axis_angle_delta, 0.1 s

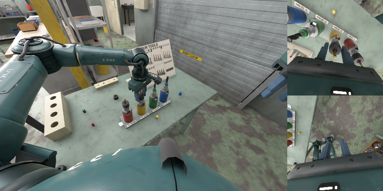R 393 -323 1104, 0 -1 -100, -12 -99 1, 31. L 464 107 932, -1 0 -100, -88 47 0, 42. Base. Head 12 46. Camera 108 17 1317, 68 14 -72, 21 -98 0

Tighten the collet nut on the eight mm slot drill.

left position: 0.0 0.0 0.0; rotation: 0.02 0.00 1.00 14.6
base: 0.0 0.0 0.0
head: -0.1 -0.1
